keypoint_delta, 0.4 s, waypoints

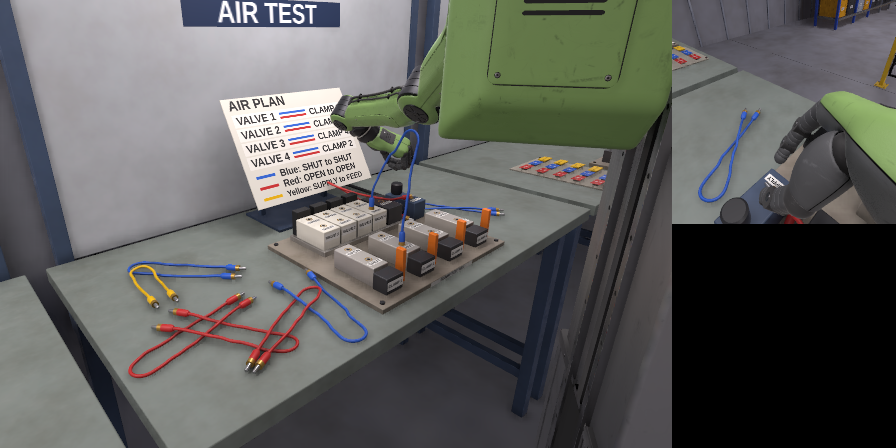R 174 342 1212, 23 83 50, 93 -3 -37, 10, tips 19 25 125, 21 68 125, 6 33 91, -9 32 92. Base. Camera 1361, 0 39 92, 100 0 0

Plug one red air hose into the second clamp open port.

R430476487446511479441511506t500500500i500500500m500500500r500500500 B500500500
